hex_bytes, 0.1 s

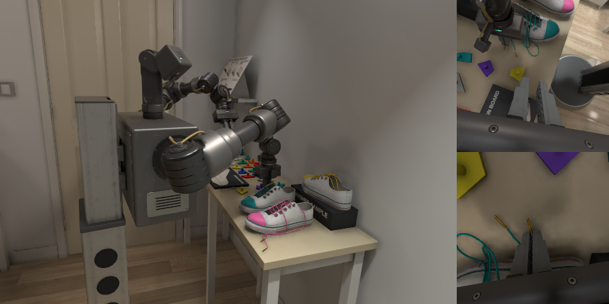R 184 477 1187, 0 100 0, 86 0 51, 2. L 20 248 1283, 27 82 -51, -88 0 -48, 12. Base. Camera 507, 1 25 97, 100 -4 0

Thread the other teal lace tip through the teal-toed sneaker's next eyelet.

7FC8057CD800800800FFF800800800800800800E31800800800
